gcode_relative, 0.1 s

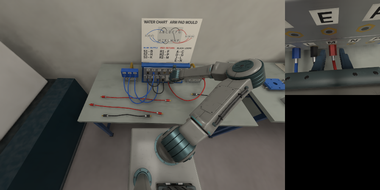R 630 -100 875, 57 -2 -82, -3 -100 0, 33. Base. Head 0 55. Camera -4 150 1538, 57 0 -82, 0 -100 0

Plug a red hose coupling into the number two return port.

G91 G1 X-13.2 Y1.6 Z14.9 A0.0 B0.1 C-0.5 S32.8
